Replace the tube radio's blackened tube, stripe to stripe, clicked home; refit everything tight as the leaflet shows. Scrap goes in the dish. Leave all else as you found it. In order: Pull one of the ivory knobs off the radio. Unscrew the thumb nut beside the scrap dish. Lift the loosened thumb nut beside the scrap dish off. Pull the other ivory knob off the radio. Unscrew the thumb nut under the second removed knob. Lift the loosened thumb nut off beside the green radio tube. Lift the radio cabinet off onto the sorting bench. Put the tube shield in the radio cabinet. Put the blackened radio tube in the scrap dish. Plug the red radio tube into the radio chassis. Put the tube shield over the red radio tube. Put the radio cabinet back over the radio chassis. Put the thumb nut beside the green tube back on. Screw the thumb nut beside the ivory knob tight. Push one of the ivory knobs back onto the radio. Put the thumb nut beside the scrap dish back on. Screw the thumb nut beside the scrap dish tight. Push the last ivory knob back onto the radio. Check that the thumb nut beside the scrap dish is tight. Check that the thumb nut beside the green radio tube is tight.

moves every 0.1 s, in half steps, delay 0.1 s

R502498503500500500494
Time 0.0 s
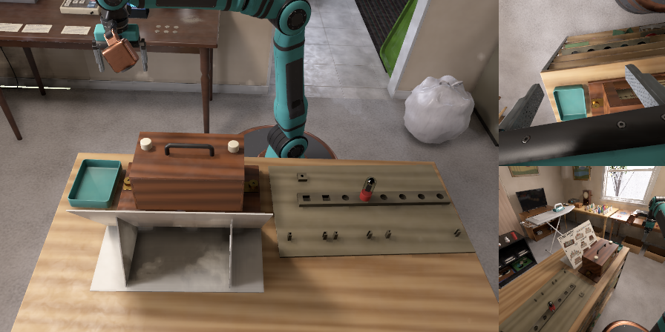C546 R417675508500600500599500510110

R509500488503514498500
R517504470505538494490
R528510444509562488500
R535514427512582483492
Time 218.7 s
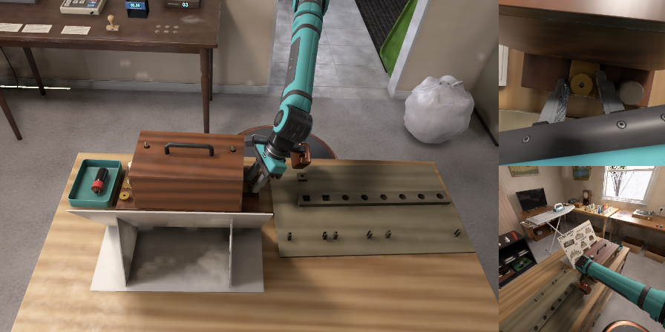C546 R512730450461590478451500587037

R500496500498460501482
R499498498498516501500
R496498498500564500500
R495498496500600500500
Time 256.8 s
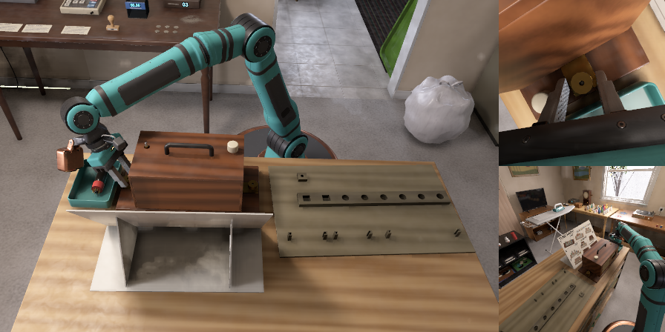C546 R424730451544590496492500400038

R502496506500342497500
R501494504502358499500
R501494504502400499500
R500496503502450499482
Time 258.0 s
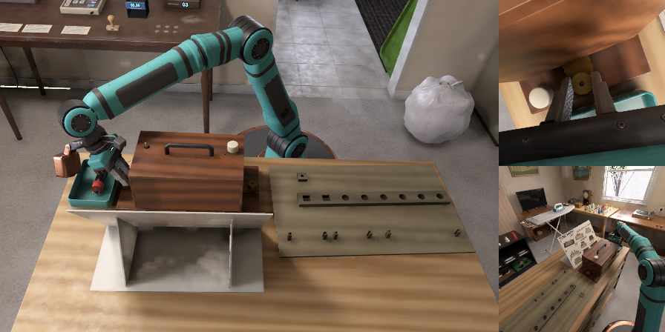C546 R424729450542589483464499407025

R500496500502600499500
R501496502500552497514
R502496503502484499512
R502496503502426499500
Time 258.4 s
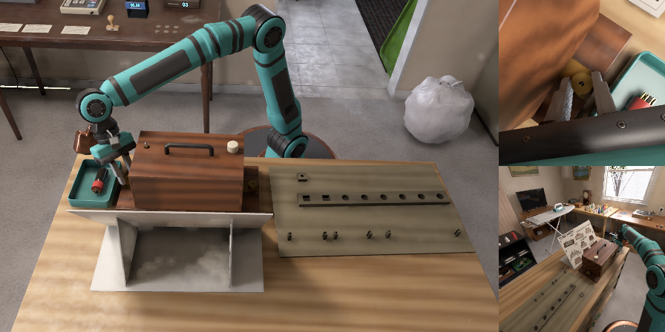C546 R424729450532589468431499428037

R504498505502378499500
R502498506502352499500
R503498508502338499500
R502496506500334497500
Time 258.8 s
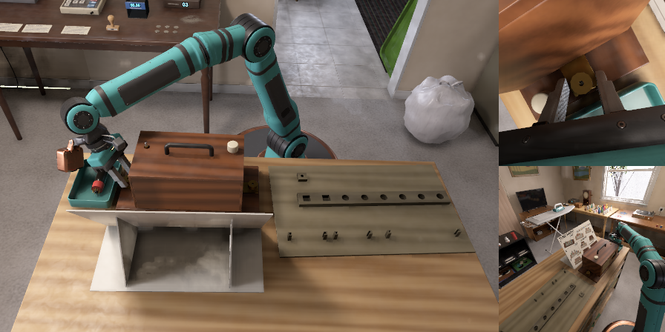C546 R424730450543590491481500402037

R502494506500342497500
R501494504500360497500
R501494504502400499500
R500496503502448499482
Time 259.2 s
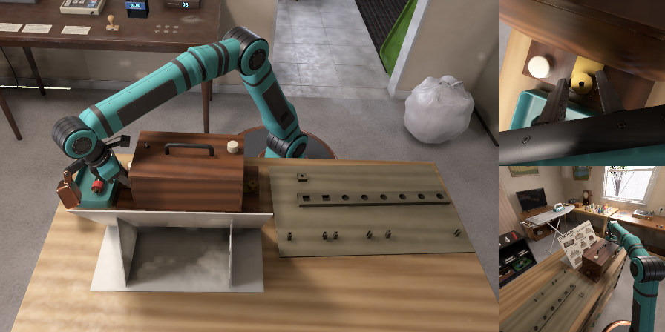C546 R424729451535589528563500422037

R501498502502516499500
R501498502500576500500
R503498500500622500500
R502498499500650500500
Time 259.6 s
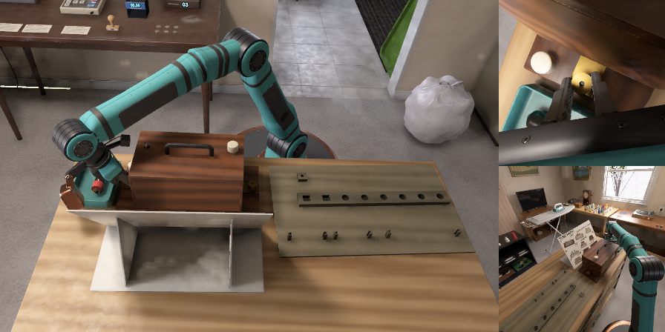C546 R424729451540589520546500411026

R502498499500664500492
R502498499502668499500
R500498500502658499500
R500498500502642499500
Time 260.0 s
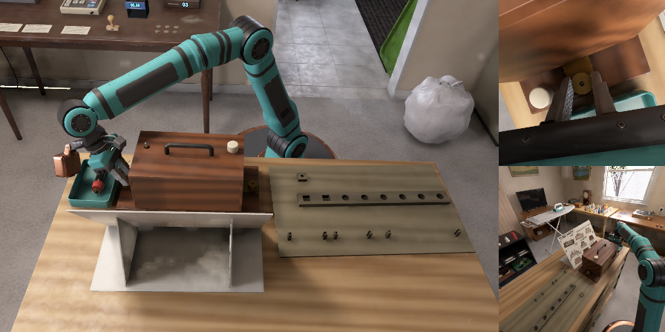C546 R424729450543589487473499404025

R500498500502600499500
R501498502500552497515
R502498503502484499512
R502498503502426499500
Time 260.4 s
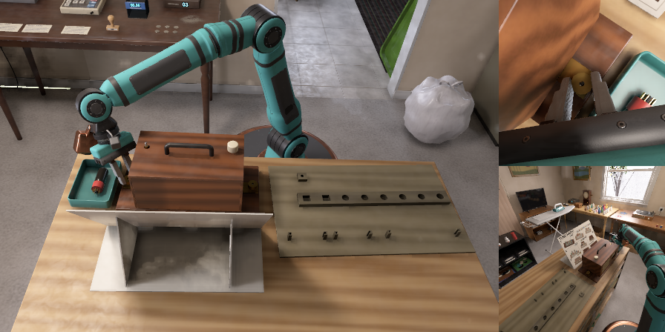C546 R424729450532589468430499429025

R504498505502380499500
R504498505502352499500
R504498505500338500500
R502496506500334497500
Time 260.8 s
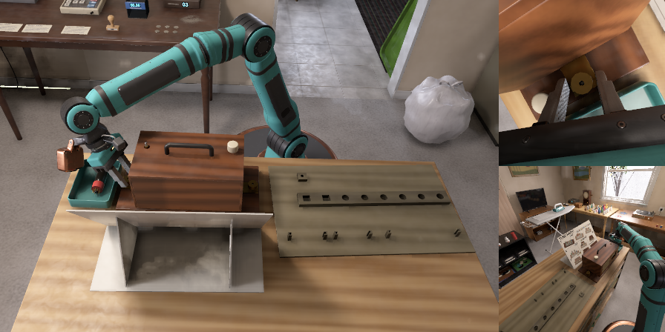C546 R424730451543590491481500402037

R502494506500342497500
R501494504502360496500
R500494503502400499500
R500496503502450499482
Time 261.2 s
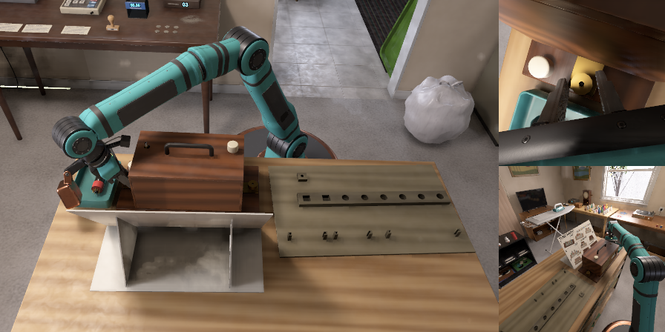C546 R424729451535589528563500422037

R501496502500516500500
R503498500500576500500
R503498500500622500500
R503498500500650500500
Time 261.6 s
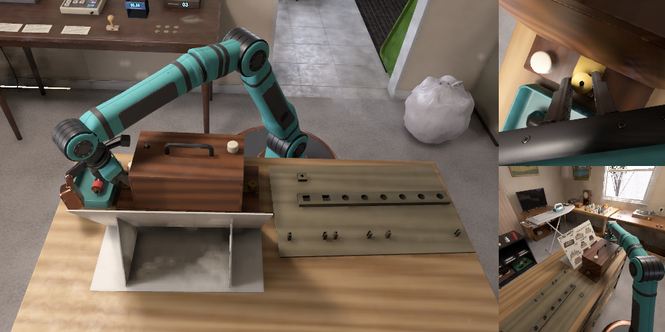C546 R424729451538589524553500415027

R502498499500662500490
R502498499502664499500
R502496499502654499500
R500496500502636499500
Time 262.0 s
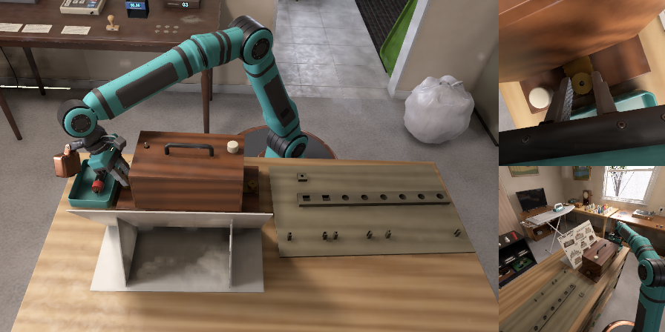C546 R424729450542589483464499407027

R500496500500596497500
R501496502500556497515
R501496502500524497511
hold
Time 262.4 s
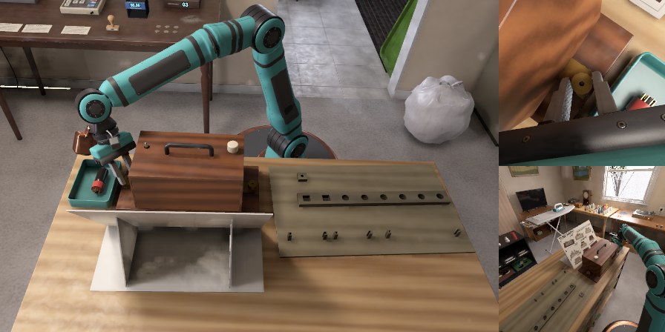C546 R424729450532589468430500429038

hold
hold
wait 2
R504498502500462500500
R504498502500420500500
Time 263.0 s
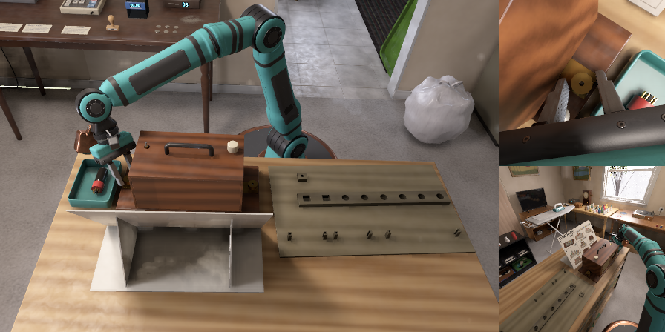C546 R423729450532589468429500429038

R502500503500378500500
R501500504500352500500
R502498506500340500500
R503496508500336500500
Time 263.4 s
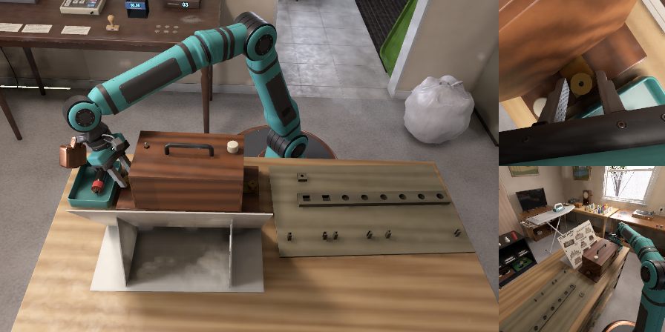C546 R424730450543589487471500404038

R502496506500344497500
R501494504500360497500
R501494504503400498500
R500496503502448499481
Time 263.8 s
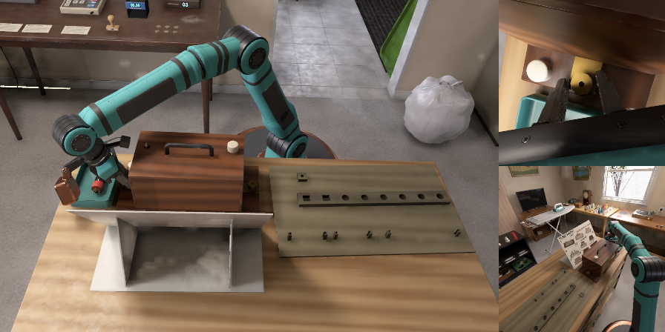C546 R424730451539590522551500414038

R502496503502516499500
R501498502500576500500
R503498500500622500500
R502498499500648500500
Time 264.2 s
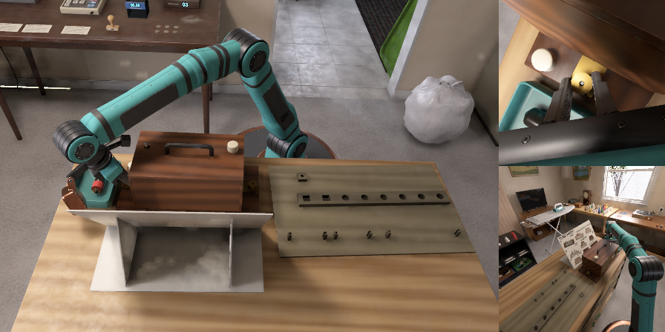C546 R424729451538589524553500415027

R502498499500662500500
R502498499500666500500
R502498499500658500500
R500496500502642499500
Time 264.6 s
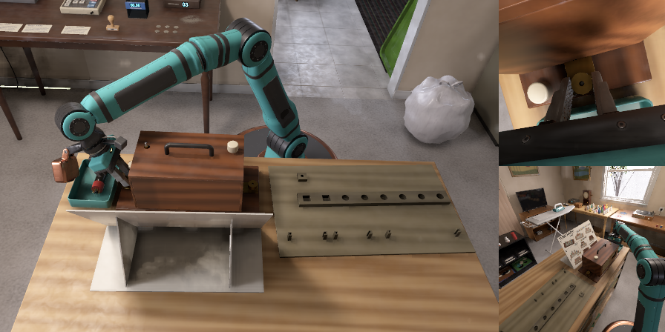C546 R424730451544589492484499401027

R500496500500602497500
R501496502500552497515
R502496503500484497510
R504496502502424499500
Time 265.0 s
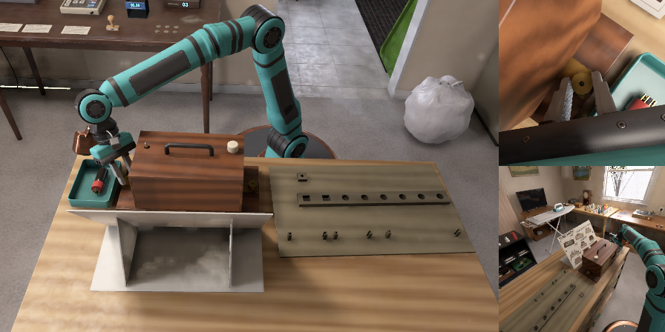C546 R424730450532589468430499429027

R504498505502378499500
R502498506500352500500
R503496508502338499500
R502496506500334497500
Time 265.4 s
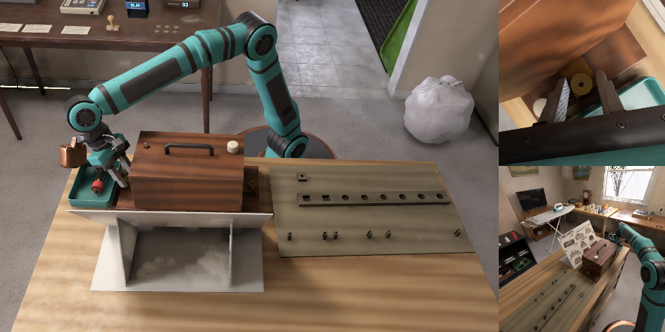C546 R424730450542590487471500404037

R502496506500342497500
R501496504500360497500
R501494504502400499500
R500494503502450499482
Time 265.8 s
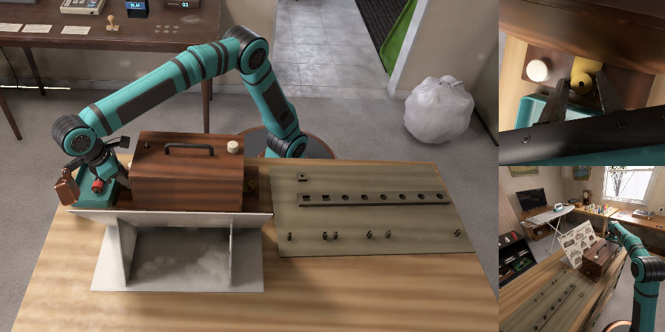C546 R424730451537589526558500418037

R501496502502516499500
R501498502500576500500
R503498500500622500500
R502498499500650500500
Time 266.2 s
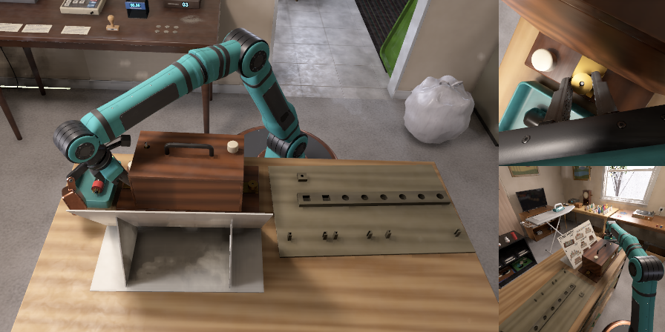C546 R424729451536589527559500420027

R502498499500662500500
R500498497500666500500
R499498498502658499500
R500498500500642497500
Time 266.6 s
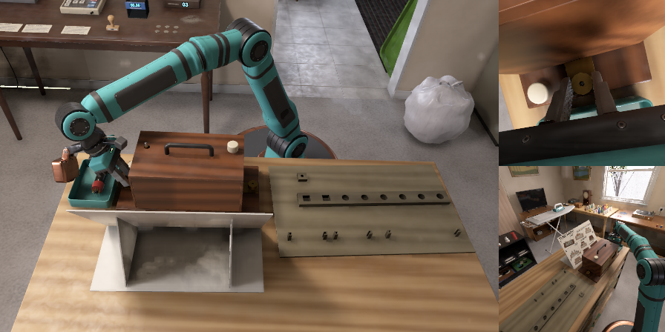C546 R424729451544589492484499401027

R500496500500602497500
R501496502500554497515
R502496503502486499510
R502496503502426499500
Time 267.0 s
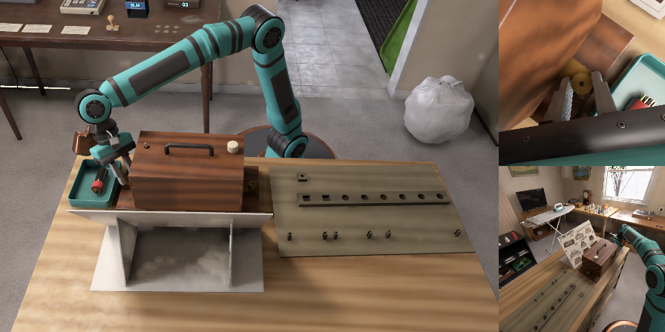C546 R424730450532589468430500429042

R504498505500378500500
R502498506500350500500
R503498508500338497500
R502496506500334497500
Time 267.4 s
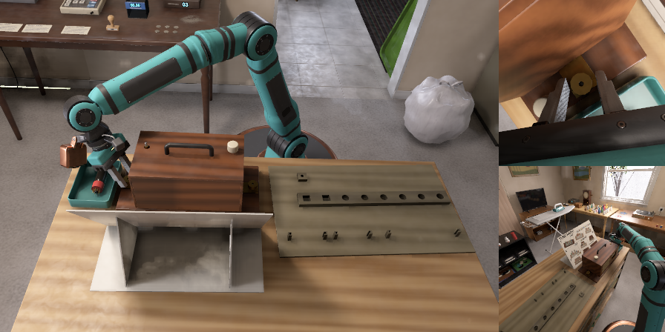C546 R424730450542590487471500404037

R502496506500342497500
R501494504502360499500
R501494504502400499500
R500494503502450499482
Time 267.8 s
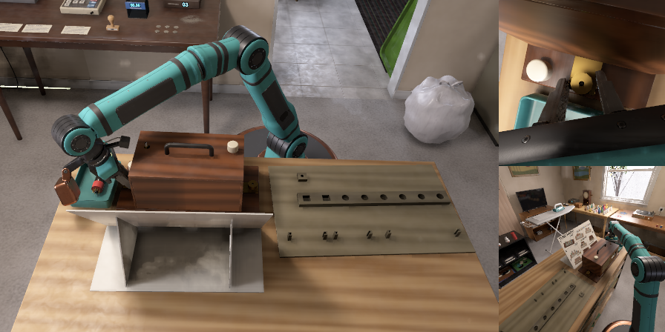C546 R424730451537589526558500418037

R501498502502516499500
R501498502500576500500
R503498500500622500500
R502498499500650500500
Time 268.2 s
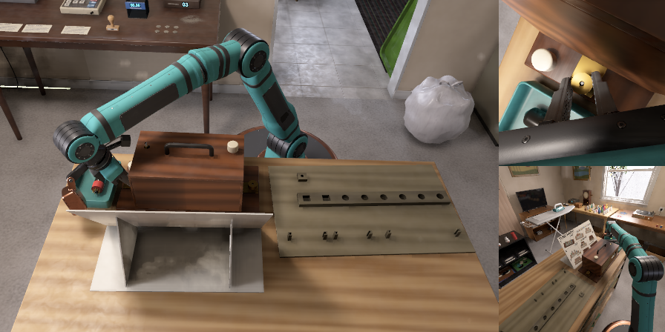C546 R424729451538589524553500415027

R502498499500662500500
R502498499500666500500
R502498499502656499500
R500496500500636497500
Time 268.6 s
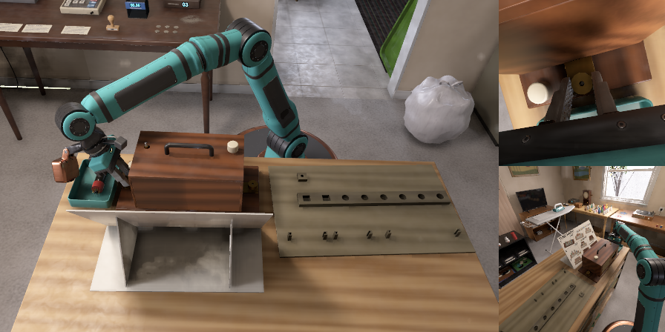C546 R424730450543589487474499404027

R500496500500596497500
R501496502500556497515
R501496502500524497511
hold
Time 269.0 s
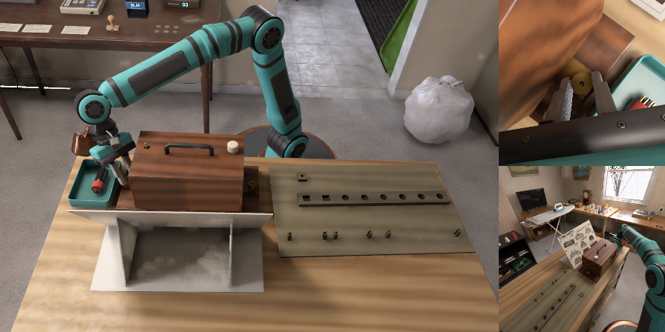C546 R424730450532589469432499427029

hold
R502496503
hold
hold
R502498503500462500503
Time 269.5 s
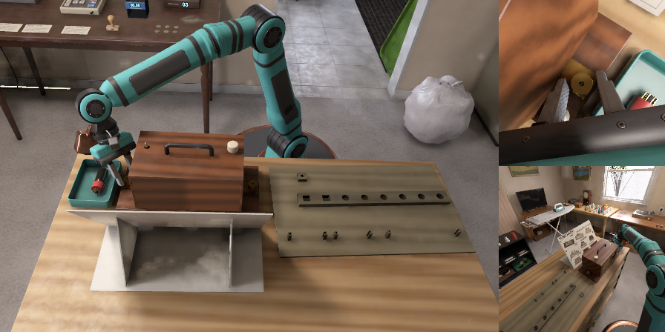C546 R424730450532589468429500429038

R502498503500422500500
R502500503500378500500
R502500503500352500496
R502498506500338500500
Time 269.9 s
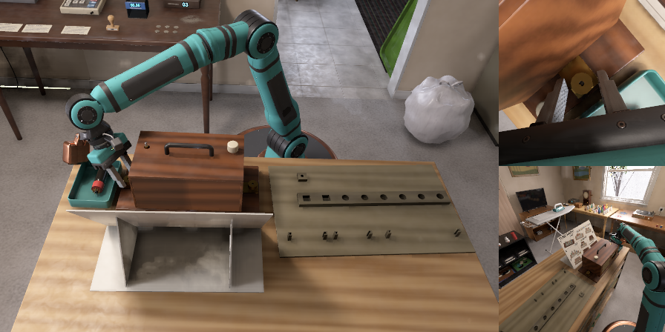C546 R424730450541589483461500408040

R502496506500336500500
R502496506502344499500
R501494504502360499500
R501494504503400498500
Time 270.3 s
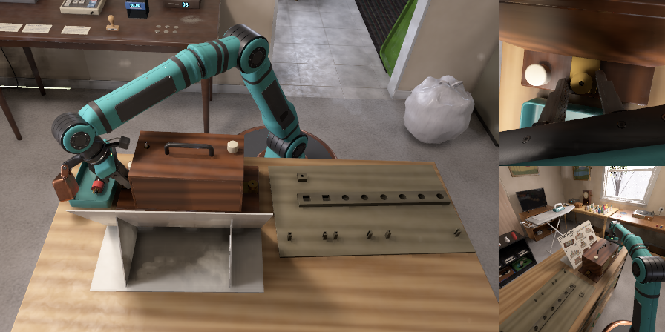C546 R424730451540590519543500410037

R500494503500448497482
R502496503500516497500
R501498502500576500500
R503498500500622500500
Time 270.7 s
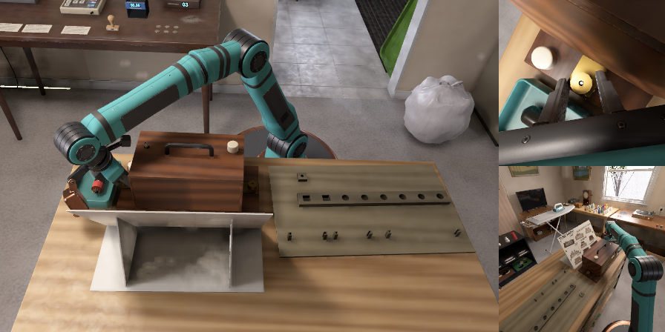C546 R424730451535589529564500423037

R503498500500648500500
R503496498498662501500
R500494497498666501500
R500494497500658500500
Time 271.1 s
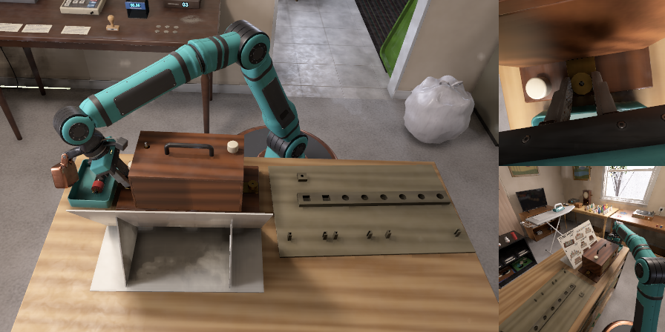C546 R424730450544590492484500401027

R500494500499640498500
R500494500500600497500
R500494503500550497515
R502494503502482499511
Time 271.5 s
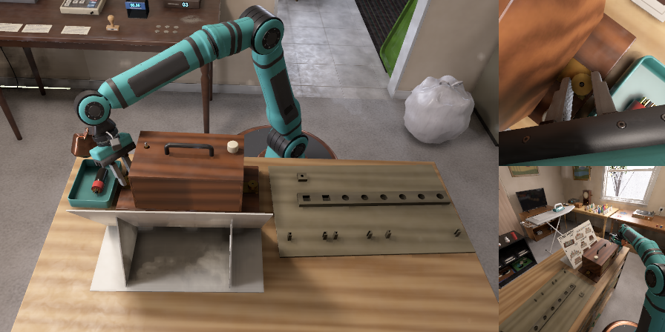C546 R424730450532589468430500429036

R504494505500424500500
R504498505500376500500
R502498506500350500500
R502498506502338499500
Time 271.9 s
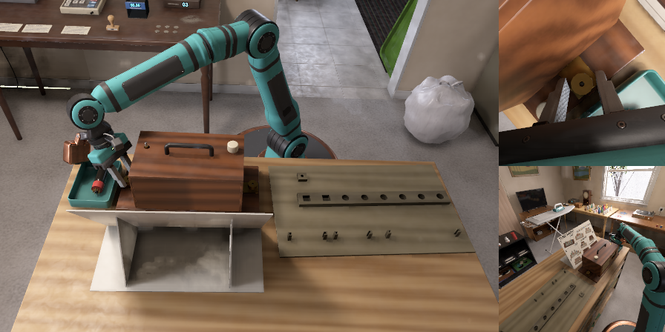C546 R424730450541589482461500408037

R502496506502334499500
R502496506502342499500
R501494504500358497500
R501494504500400497500
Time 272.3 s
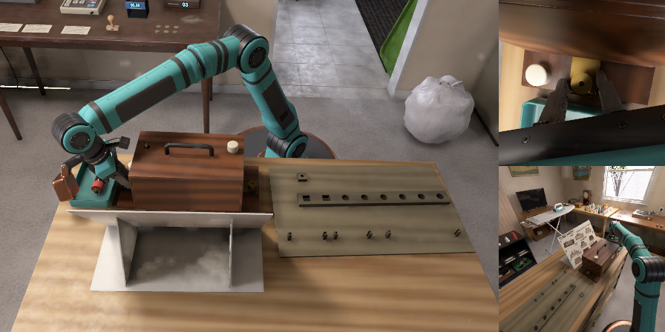C546 R424730451538590523551500414037

R500496503502450499482
R501498502502518499500
R501498502500576500500
R503498500500622500500
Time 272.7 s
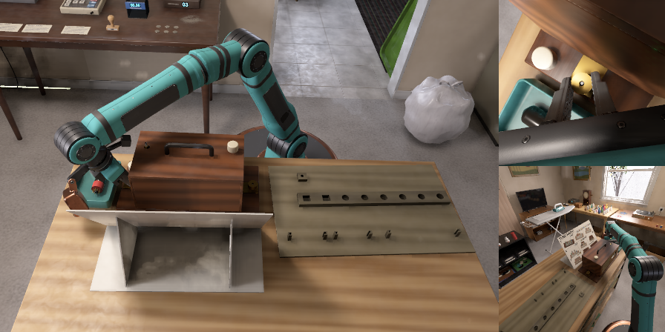C546 R424730451536589527559500419026

R503498500500648500500
R502498499500662500492
R502498499500666500500
R502496499502658499500
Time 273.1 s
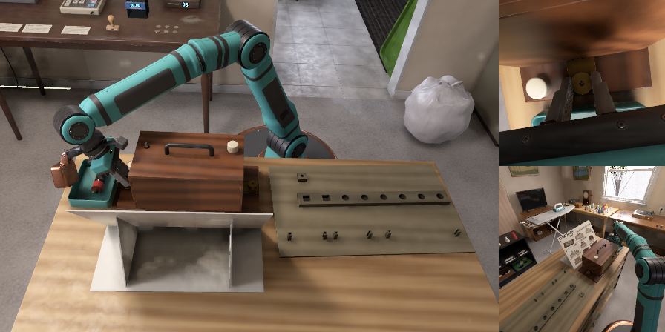C546 R424730450544589492484499401025

R500496500500642497500
R500496500500602497500
R501496502500552497515
R502496503500484497512
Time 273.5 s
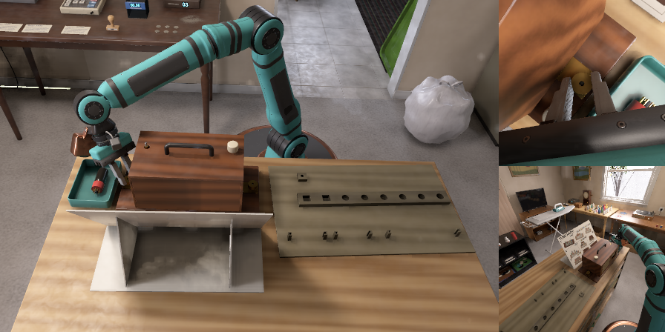C546 R424730450532589469432499427026

R504496505502426499500
R504498505500378500500
R504498505500352500500
R502496506500338497500
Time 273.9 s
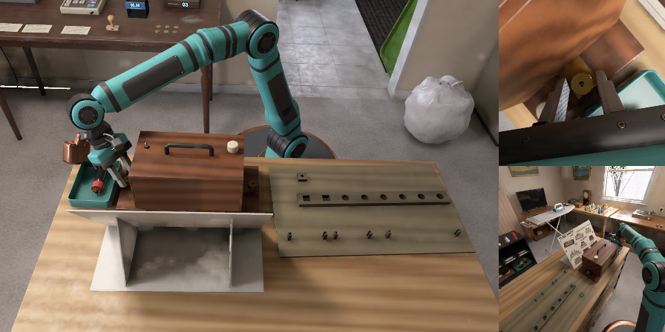C546 R424730450542590487471500404037

R502496506500334497500
R502496506500342497500
R501496504500360497500
R501494504502400499500
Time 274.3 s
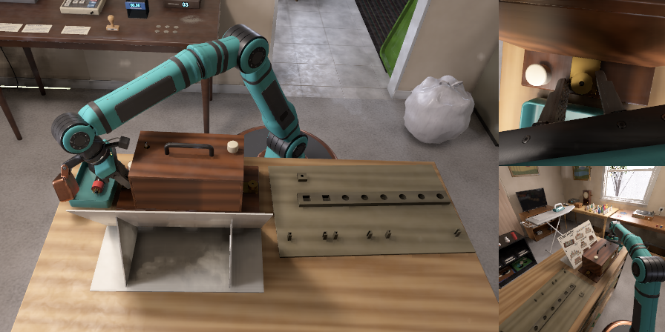C546 R424730451540590519543500410037

R500496503502448499482
R501496502502516499500
R501498502500576500500
R503498500500622500500
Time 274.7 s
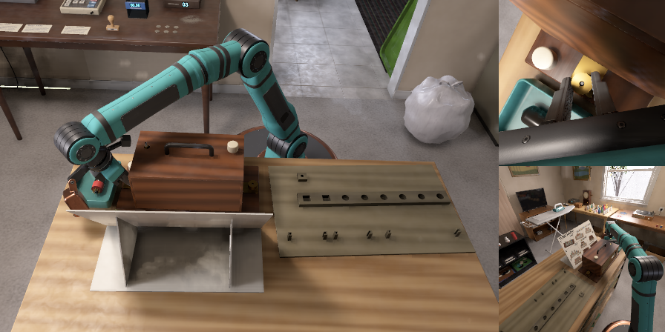C546 R424730451535589529564500423026

R502498499500650500500
R502498499500664500492
R502498499500666500500
R500496500502656499500
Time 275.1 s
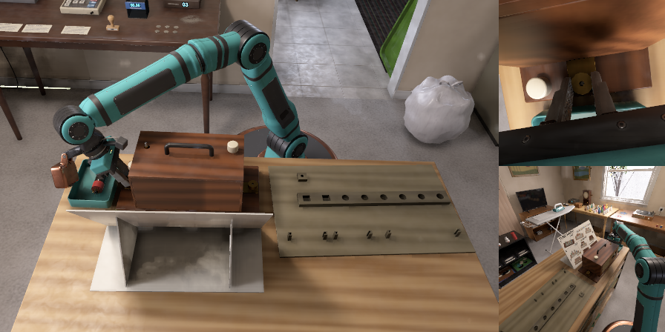C546 R424730450544589492484499401025

R500496500502636499500
R500496500500596497500
R501496502500556497515
R501496502500526497513
